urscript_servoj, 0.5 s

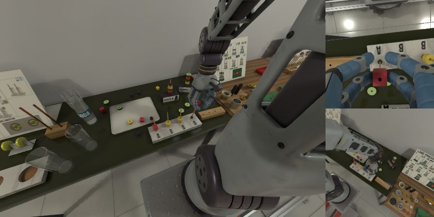R joints 23 2 136 -3 53 -107, 565 -121 157, -18 4 -98, 8 100 2, 16, tips 18 -16 146, 18 16 146, -18 17 147, -18 -17 147. Torso joints 350. Base. Head -21 48. Camera 305 162 519, 62 -24 -75, -36 -93 0
servoj([0.4005, 0.0263, 2.3689, -0.0445, 0.9335, -1.8595])
rq_move(223)
set_thumb([0.018, -0.016, 0.146])
set_index([0.018, 0.016, 0.146])
set_middle([-0.018, 0.017, 0.147])
set_ring([-0.018, -0.017, 0.147])
set_torso([0.350])
set_base([0.000, 0.000, 0.0000])
set_head([-0.3695, 0.8444])

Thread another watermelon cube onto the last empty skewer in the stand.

servoj([0.3321, 0.2024, 2.3988, -0.1306, 0.7886, -1.7106])
set_index([0.018, 0.016, 0.147])
set_middle([-0.018, 0.004, 0.142])
set_ring([-0.018, -0.003, 0.142])
set_base([0.000, 0.000, -0.0001])
